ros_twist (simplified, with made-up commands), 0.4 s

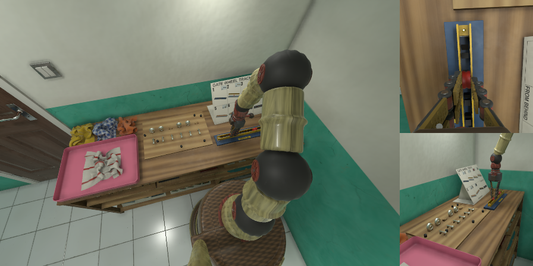R 500 -172 68, 0 0 -100, 100 0 0, 15. Base. Camera 44 172 932, 50 -13 -85, -25 -97 0

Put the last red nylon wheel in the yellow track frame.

twist: {linear: {x: 0.001, y: -0.001, z: -0.004}, angular: {x: 0.01, y: 0.00, z: 0.00}}
gripper: {position: 0.032}
cmd_vel: {linear: {x: 0.000, y: 0.000}, angular: {z: 0.000}}
